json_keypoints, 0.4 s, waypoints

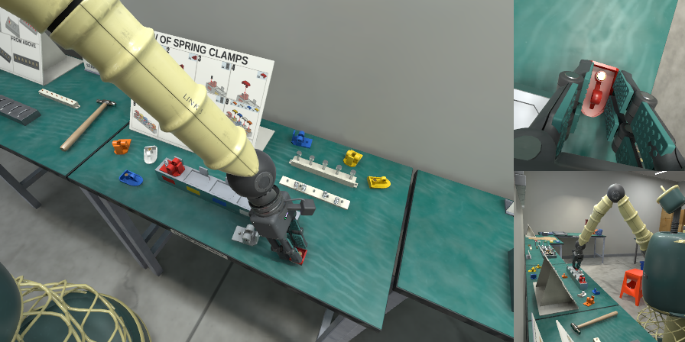R 642 -445 33, 13 -41 -90, -95 -30 0, 25. Base. Camera 377 -571 637, 48 42 -77, 67 -74 1
{"arm": {"points": [626.5, -396.1, 141.4, 663.1, -438.2, 32.8, 620.2, -451.7, 32.9]}, "base": [0.0, 0.0, 0.000]}

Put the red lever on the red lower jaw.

{"arm": {"points": [626.7, -395.9, 142.1, 651.7, -441.5, 33.4, 632.6, -447.5, 33.5]}, "base": [0.3, 0.0, -0.001]}
